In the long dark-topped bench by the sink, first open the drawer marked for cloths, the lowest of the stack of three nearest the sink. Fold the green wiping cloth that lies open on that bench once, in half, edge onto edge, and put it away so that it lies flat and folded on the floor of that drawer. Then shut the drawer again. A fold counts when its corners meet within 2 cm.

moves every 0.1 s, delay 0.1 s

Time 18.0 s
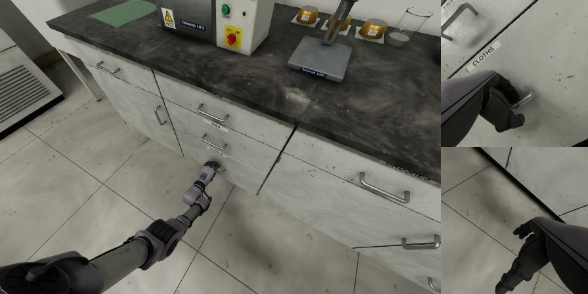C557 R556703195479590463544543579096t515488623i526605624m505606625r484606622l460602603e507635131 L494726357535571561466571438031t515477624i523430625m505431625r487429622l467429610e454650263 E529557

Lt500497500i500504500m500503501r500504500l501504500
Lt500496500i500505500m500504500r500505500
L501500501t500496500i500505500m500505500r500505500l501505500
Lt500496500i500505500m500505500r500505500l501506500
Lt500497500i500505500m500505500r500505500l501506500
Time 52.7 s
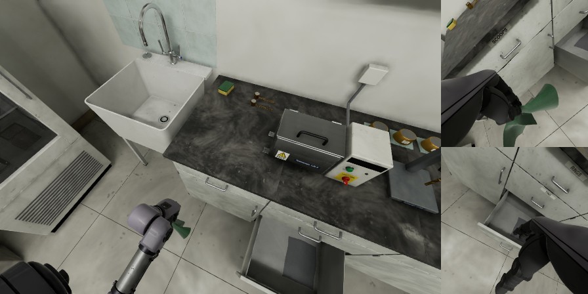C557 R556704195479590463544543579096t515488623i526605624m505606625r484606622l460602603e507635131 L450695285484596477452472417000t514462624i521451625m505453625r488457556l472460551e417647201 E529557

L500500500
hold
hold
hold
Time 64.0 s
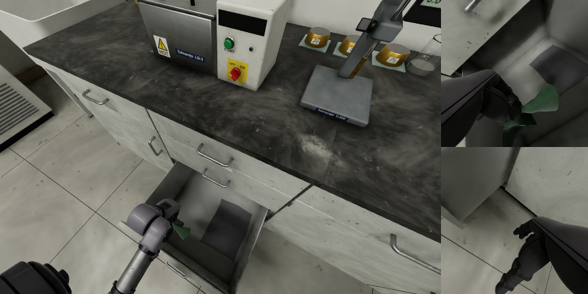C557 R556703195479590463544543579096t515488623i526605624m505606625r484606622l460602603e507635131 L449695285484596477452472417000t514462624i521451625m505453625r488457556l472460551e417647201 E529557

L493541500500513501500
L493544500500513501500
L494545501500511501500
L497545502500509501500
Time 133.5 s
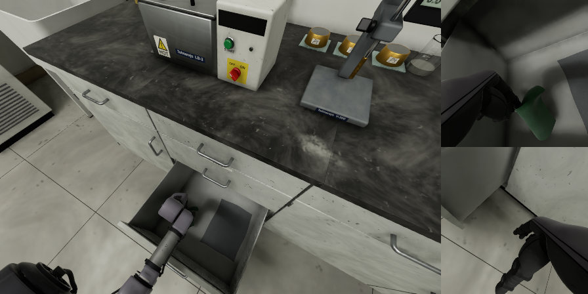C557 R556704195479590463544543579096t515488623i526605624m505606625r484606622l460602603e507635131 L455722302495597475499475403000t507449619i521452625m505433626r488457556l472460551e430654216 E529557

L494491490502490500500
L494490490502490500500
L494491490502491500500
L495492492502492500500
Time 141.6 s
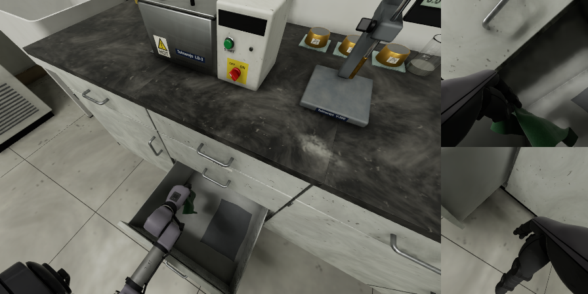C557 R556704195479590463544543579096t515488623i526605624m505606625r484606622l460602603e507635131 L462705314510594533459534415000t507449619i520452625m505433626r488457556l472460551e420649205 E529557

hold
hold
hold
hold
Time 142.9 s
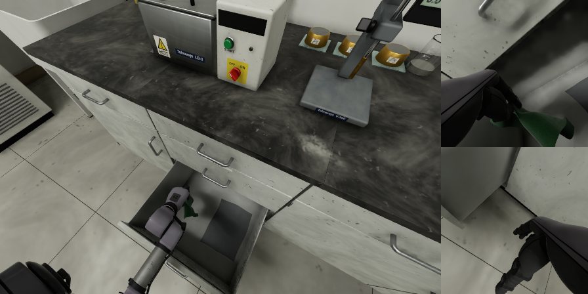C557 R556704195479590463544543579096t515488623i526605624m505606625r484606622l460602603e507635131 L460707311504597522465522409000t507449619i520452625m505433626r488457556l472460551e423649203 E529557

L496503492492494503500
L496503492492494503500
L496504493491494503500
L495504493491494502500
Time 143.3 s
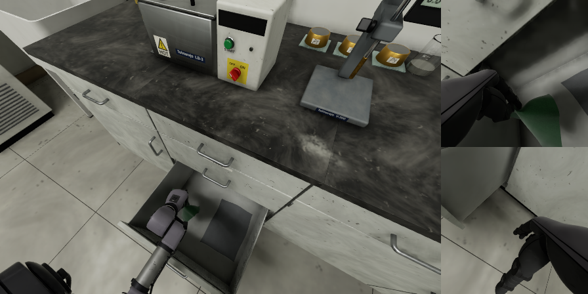C557 R556704195479590463544543579096t515488623i526605624m505606625r484606622l460602603e508635131 L458708307499599510473510404000t507449619i520452625m505433626r488457556l472460551e426649203 E529557

L495504493492493502500
L495504492494493502500
L495504491495492501500
L495505491496491501500
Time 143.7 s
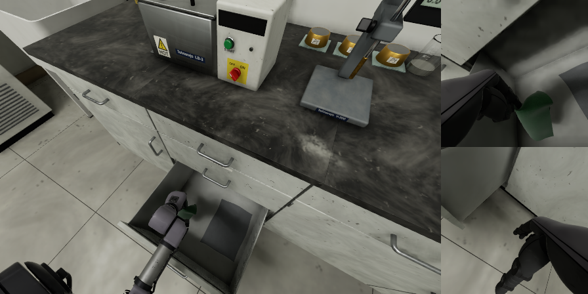C557 R556704195479590463544543579096t515488623i526605624m505606625r484606622l460602603e508635131 L455710303495600497483496401000t507449619i520452625m505433626r488457556l472460551e428650204 E529557

L495505492497491500500
L495505492497491500500
L495504492497490500500
L495504492498490500500
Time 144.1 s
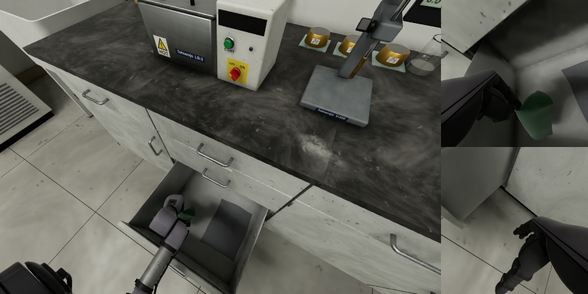C557 R556704195479590463544543579096t515488623i526605624m505606625r484606622l460602603e507635131 L453712299496600491496491400000t507449619i520452625m505433626r488457556l472460551e429650203 E529557

L496504492498491500500
L495505492498491500500
L495505492497490500500
L495504492497490500500
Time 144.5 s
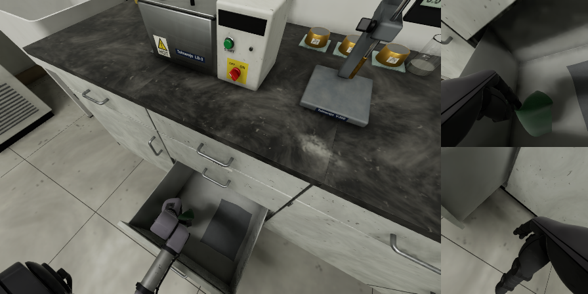C557 R556704195479590463544543579096t515488623i526605624m505606625r484606622l460602603e507635131 L451714295498599488510488401000t507449619i520452625m505433626r488457556l472460551e430649201 E529557

L496504492498491500500
L495505492498491500500
L495505492497491499500
L495504492497490499500
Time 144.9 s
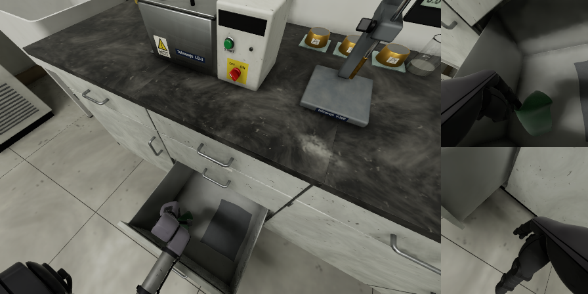C557 R556704195479590463544543579096t515488623i526605624m505606625r484606622l460602603e507635131 L449716292500599484524485404000t507449619i520452625m505433626r488457556l472460551e431648200 E529557

L495504493498490500500
L495504493498491500500
L496504493498492500500
hold
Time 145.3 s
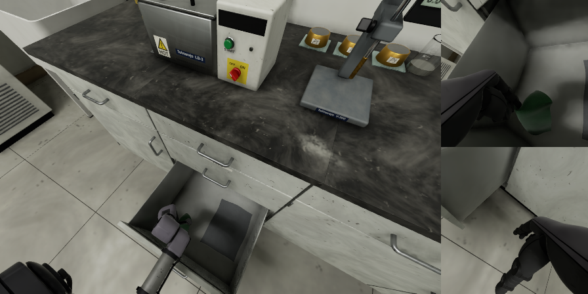C557 R556704195479590463544543579096t515488623i526605624m505606625r484606622l460602603e507635131 L447718288503598481537481409000t507449619i520452625m505433626r488457556l472460551e430648199 E529557

L499501499
hold
hold
hold
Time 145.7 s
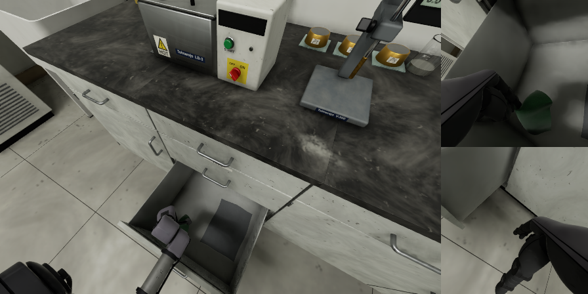C557 R556704195479590463544543579096t515488623i526605624m505606625r484606622l460602603e507635131 L447718287504598480540480411000t507449619i520452625m505433626r488457556l472460551e430648199 E529557

hold
hold
hold
hold
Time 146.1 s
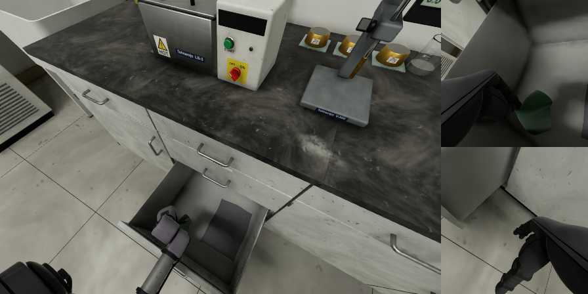C557 R556704195479590463544543579096t515488623i526605624m505606625r484606622l460602603e507635131 L447718287504598480540480411000t507449619i520452625m505433626r488457556l472460551e430648199 E529557

hold
hold
hold
hold
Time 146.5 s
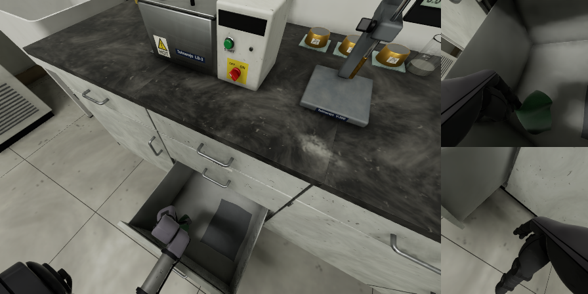C557 R556704195479590463544543579096t515488623i526605624m505606625r484606622l460602603e507635131 L447718287504598480540480411000t507449619i520452625m505433626r488457556l472460551e430648199 E529557

L502498502501503500500
L503496505502507500500
L504496506503510500500
L504496506503510501500
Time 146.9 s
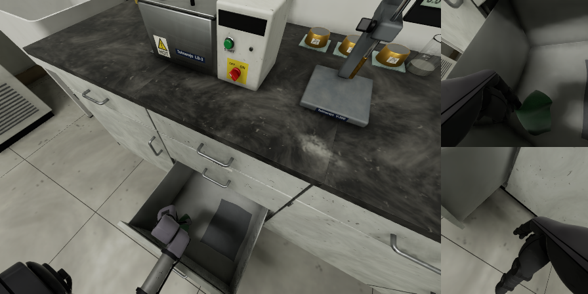C557 R556704195479590463544543579096t515488623i526605624m505606625r484606622l460602603e507635131 L447718288503598481536481409000t507449619i520452625m505433626r488457556l472460551e430648199 E529557

L504495506503510501500
L504495507503510500500
L504495507503510500500
L504495506503510500500
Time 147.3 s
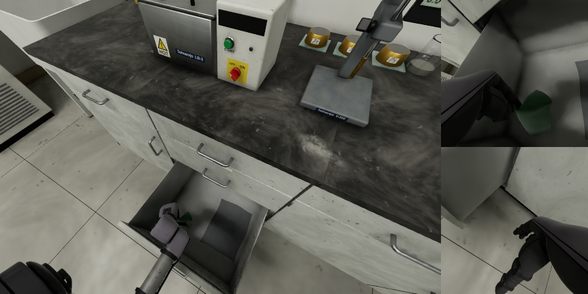C557 R556704195479590463544543579096t515488623i526605624m505606625r484606622l460602603e507635131 L449716291500599485522486404000t507449619i520452625m505433626r488457556l472460551e430648199 E529557

L504496506502510500500
L504496506502510500500
L504495507503510500500
L504495507503510500500
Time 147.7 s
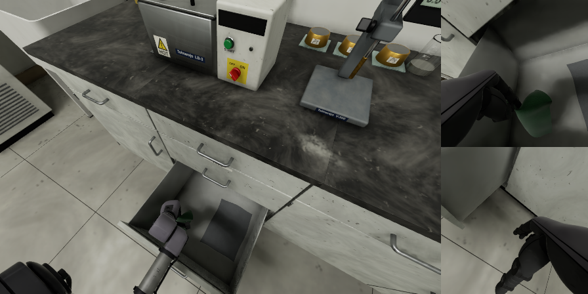C557 R556704195479590463544543579096t515488623i526605624m505606625r484606622l460602603e507635131 L450714294498599488509489401000t507449619i520452625m505433626r488457556l472460551e429648199 E529557

L504495506503510500500
L504496506504510500500
L504497506504509500500
L504497507505508500500
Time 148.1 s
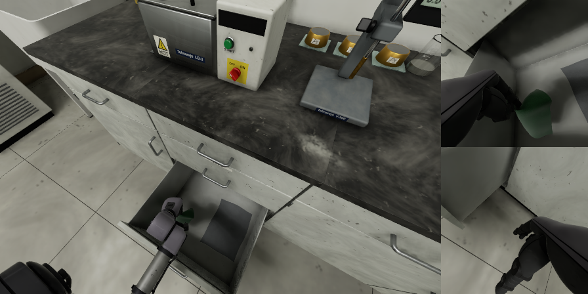C557 R556704195479590463544543579096t515488623i526605624m505606625r484606622l460602603e507635131 L452712297496600494493494400000t507449619i520452625m505432626r488457556l472460551e427648200 E529557

L504498507506507499500
L504500507507507498500
L504500506508506498500
L504500506508505498500
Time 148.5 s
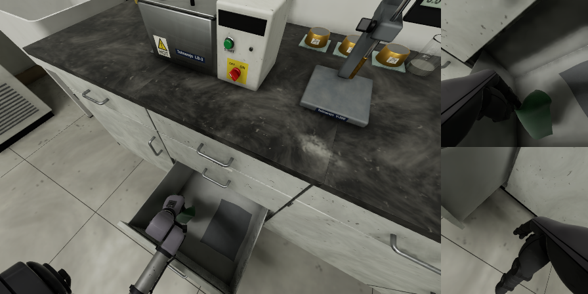C557 R556704195479590463544543579096t515488623i526605624m505606625r484606622l460602603e507635131 L454711300497600503482502402000t507449619i520452625m505432626r488457556l472460551e425648200 E529557

L504500507508505498500
L504500507508506498500
L504500507508506498500
L504500507507506498500
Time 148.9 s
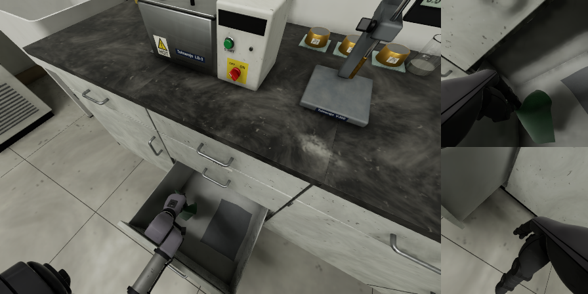C557 R556704195479590463544543579096t515488623i526605624m505606625r484606622l460602603e507635131 L456711304500599515474514405000t507449619i520452625m505432626r488457556l472460551e423647200 E529557

L504501507507505498500
L504500507508505497500
L503500507508505498500
L503500506507505498500
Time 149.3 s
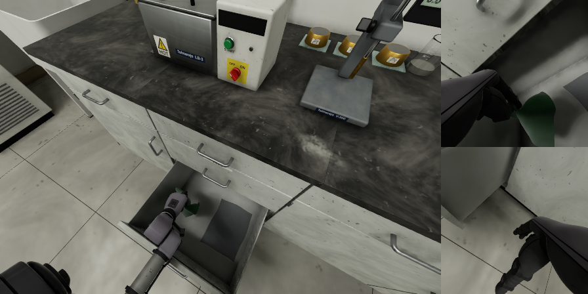C557 R556704195479590463544543579096t515488623i526605624m505606625r484606622l460602603e507635131 L458711307505597525467525409000t507449619i520452625m505432626r488457556l472460551e421647200 E529557

hold
hold
hold
hold
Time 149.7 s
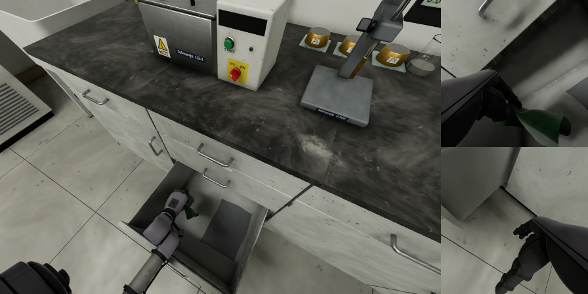C557 R556704195479590463544543579096t515488623i526605624m505606625r484606622l460602603e508635131 L459711309508595531464531412000t507449619i520453625m505432626r488457556l472460551e420648201 E529557

hold
hold
hold
hold
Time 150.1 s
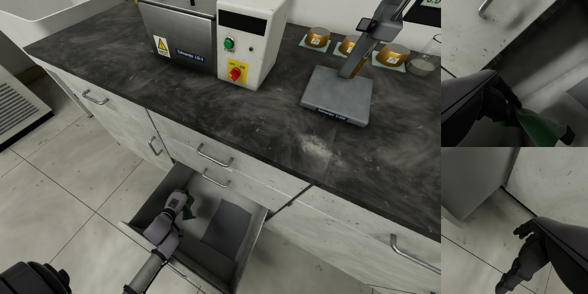C557 R556704195479590463544543579096t515488623i526605624m505606625r484606622l460602603e507635131 L459711309508595531464531412000t507449619i520453625m505432626r488457556l472460551e420648201 E529557

hold
hold
hold
hold
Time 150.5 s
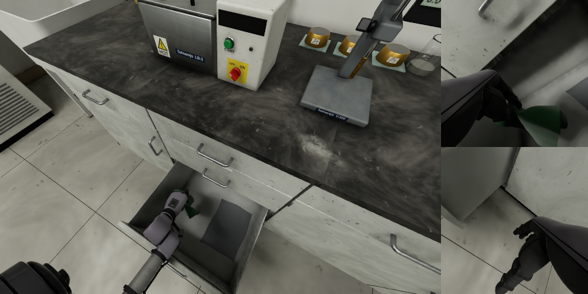C557 R556704195479590463544543579096t515488623i526605624m505606625r484606622l460602603e507635131 L459711309508595531464531412000t507449619i520453625m505432626r488457556l472460551e420648201 E529557

L499503497497498501500
L497506494493496502500
L496508493491495503500
L496508493491495503500
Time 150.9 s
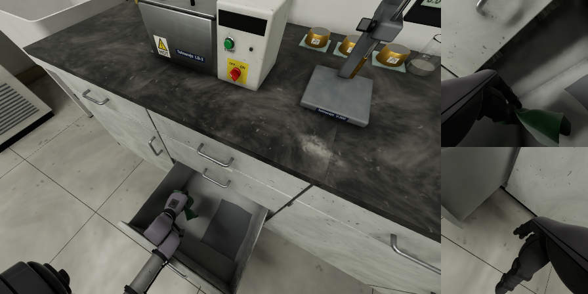C557 R556704195479590463544543579096t515488623i526605624m505606625r484606622l460602603e507635131 L458713307506596526466527410000t507449619i520453625m505432626r488457556l472460551e421648201 E529557

L496509492490494503500
L495509492490494503500
L495511492491494503500
L496514494491494503500
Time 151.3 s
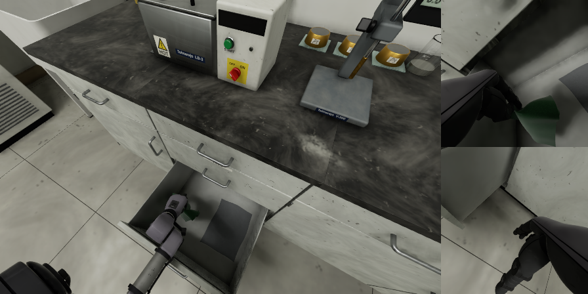C557 R556704195479590463544543579096t515488623i526605624m505606625r484606622l460602603e507635131 L456716304500599513473512405000t507449619i520452625m505432626r488457556l472460551e423648201 E529557

L499521498492494502500
L502527504494494501500
L507528512495496501500
L511524520495498501500
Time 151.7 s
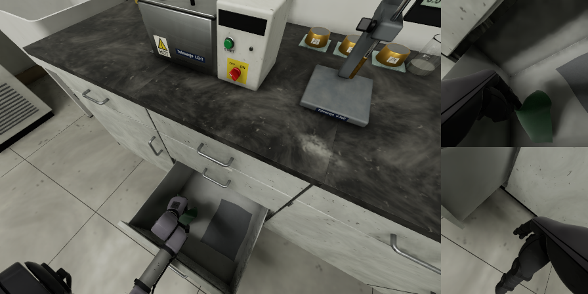C557 R556704195479590463544543579096t515488623i526605624m505606625r484606622l460602603e507635131 L455725302496600502481501402000t507449619i520452625m505432626r488457556l472460551e426650206 E529557

L514522526495499501500
L514520527495499500500
L513520526495500501500
L513521525494502501500
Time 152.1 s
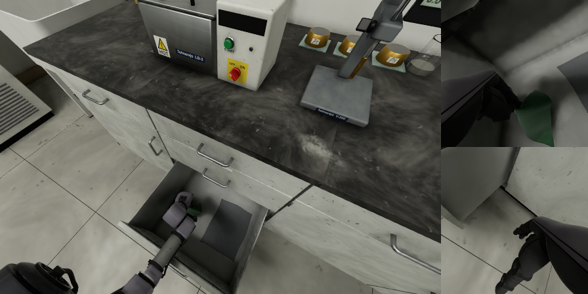C557 R556704195479590463544543579096t515488623i526605624m505606625r484606622l460602603e507635131 L460735311496600494483493402000t507449619i520452625m505432626r488457556l472460551e432655220 E529557

L513523523494503501500
L513523522494504501500
L512524521494505501500
L511524521494506501500
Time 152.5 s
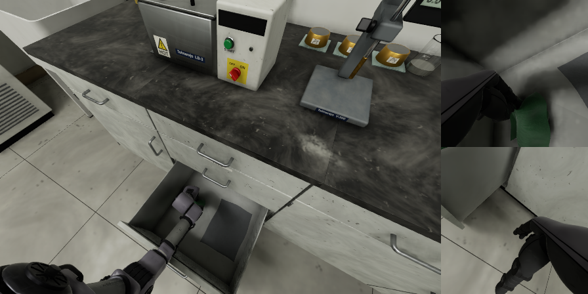C557 R556704195479590463544543579096t515488623i526605624m505606625r484606622l460602603e507635131 L466744321494599486480484403000t507449619i520452625m505432626r488457556l472460551e439656236 E529557

L510523519494506501500
L509519517495505501500
L505511509
hold
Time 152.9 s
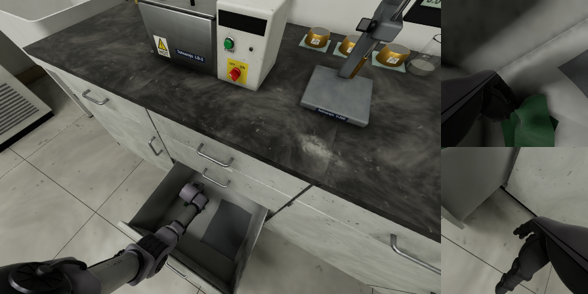C557 R556704195479590463544543579096t515488623i526605624m505606625r484606622l460602603e507635131 L470754329491597478472476407000t507449619i520453625m505432626r488457556l472460551e448653255 E529557

L499502497
hold
hold
hold
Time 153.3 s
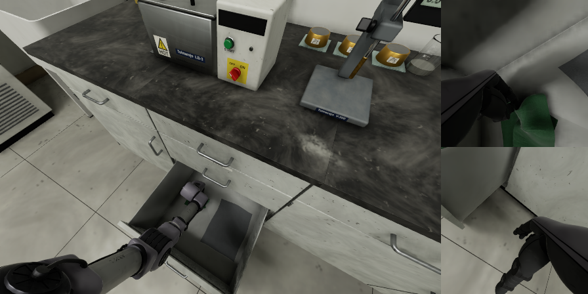C557 R556704195479590463544543579096t515488623i526605624m505606625r484606622l460602603e508635131 L470755329490597477472476407000t507449618i520453625m505433626r488457556l472460551e449652257 E529557

hold
hold
hold
Lt510514506i500496499m500510499r500502507l501502506
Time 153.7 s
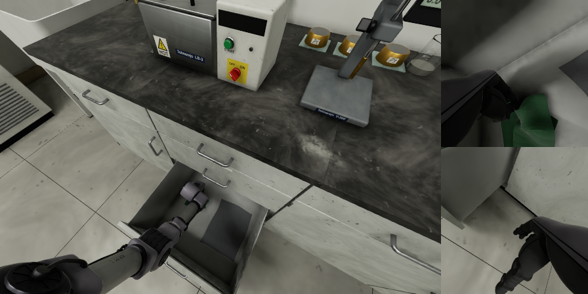C557 R556704195479590463544543579096t515488623i526605624m505606625r484606622l460602603e507635131 L470755329490597477472476407000t507449618i520453625m505433626r488457556l472460551e449653257 E529557

Lt511526507i502481501m500508499
Lt513534506i503473499m500504498r500501506l500501505
Lt516535503i503467499m500495499r500501505l500501504
Lt503517499i501485499m500488500
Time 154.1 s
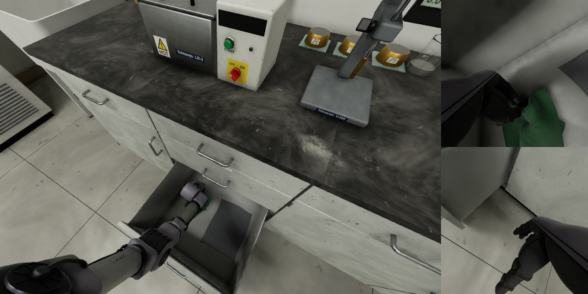C557 R556704195479590463544543579096t515488623i526605624m505606625r484606622l460602603e507635131 L470755329490597477472476407008t513464624i521443624m505440626r489459562l473462556e449653257 E529557

Lt496503500i500496502m500488501
Lt494496500i500503502l500500501
Lt496495500m500496500
hold
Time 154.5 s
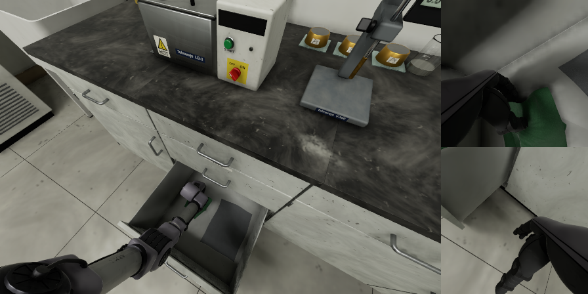C557 R556704195479590463544543579096t515488623i526605624m505606625r484606622l460602603e507635131 L470755329490597477472476407045t517484625i523423625m505427625r489460566l473463559e449653257 E529557

hold
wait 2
L500498500500501500500
L500493500500502500500
L499488498500503500500
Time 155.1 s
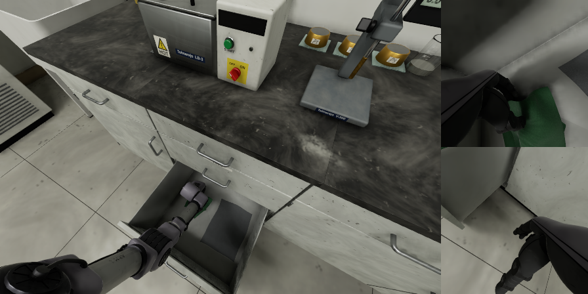C557 R556704195479590463544543579096t515488623i526605624m505606625r484606622l460602603e507635131 L470755329490597477471476407042t515482624i523424625m505425625r489460566l473463560e449653257 E529557

L498484496499504500500
L496480493499505500500
L494475490500506500500
L493472487500507500500
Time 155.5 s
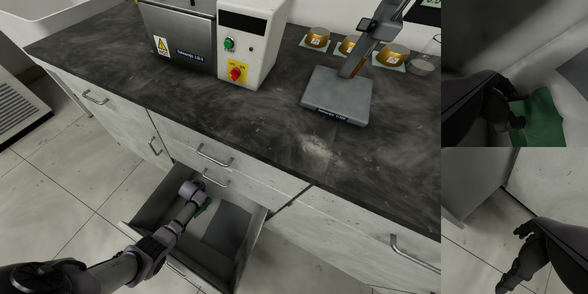C557 R556704195479590463544543579096t515488623i526605624m505606625r484606622l460602603e507635131 L470748328489597478466475409042t515481624i523424625m505425625r489460566l473463560e445654251 E529557

L492471486500507500500
L493472486500507500500
L493475488500506501500
L495482492499505500500
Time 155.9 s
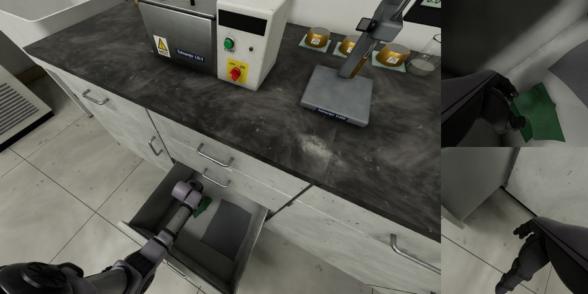C557 R556704195479590463544543579096t515488623i526605624m505606625r484606622l460602603e508635131 L467736322487597480457476413042t515481624i523424625m505425625r489460566l473463560e437656240 E529557

L498491496
hold
hold
hold
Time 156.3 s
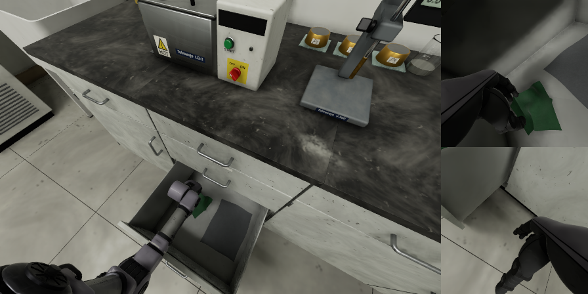C557 R556704195479590463544543579096t515488623i526605624m505606625r484606622l460602603e508635131 L465731320486597480453475415042t515481624i523424625m505425625r489460566l473463560e435656236 E529557

L500500500
hold
B501495507
B502486520
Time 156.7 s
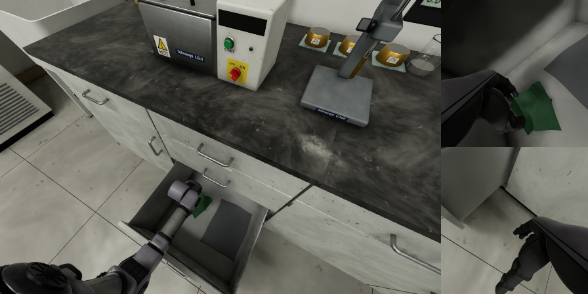C557 R556704195479590463544543579096t515488623i526605624m505606625r484606622l460602603e507635131 L465731320486597479453475415042t515481624i523424625m505425625r489460566l473463560e435656237 E529557

B504475536
L506501497500500500500 B507465550
B509457562
B510451570
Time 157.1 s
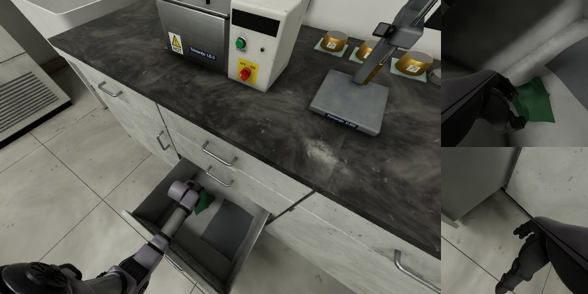C557 R556704195479590462544543579096t515488623i526605624m505606625r484606622l460602603e504635131 L465731320486597479453475415042t515481624i523424625m505425625r489460566l473463560e434656239 E529557

B510449573
B511450573
B510453569
B509457562
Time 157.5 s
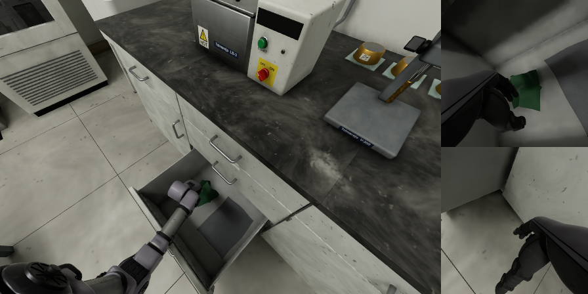C557 R556703195479590462544543579096t515488623i526605624m505606625r484606622l460602603e503635132 L465731320486597479453475415042t515481624i523424625m505425625r489460566l473463560e433656239 E529557

B507464552
L499500501 B505474538
B503485522
hold
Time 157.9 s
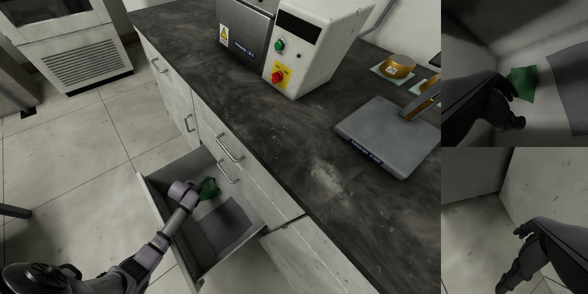C557 R557703195479590462544543579096t515488623i526605624m505606625r484606622l460602603e505635132 L466731320486597479453475415042t515481624i523424625m505425625r489460566l473463560e434656237 E529557

hold
hold
hold
hold
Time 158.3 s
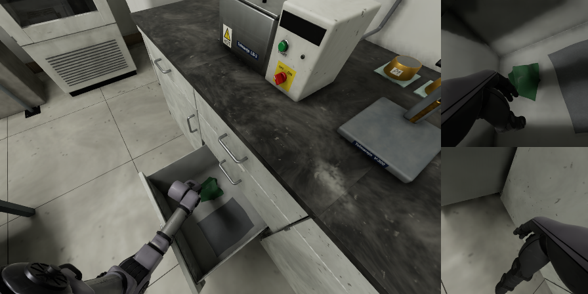C557 R556704195479590463544543579096t515488623i526605624m505606625r484606622l460602603e508635131 L465731320485597480453475415042t515481624i523424625m505425625r489460566l473463560e435656236 E529557

hold
hold
hold
hold
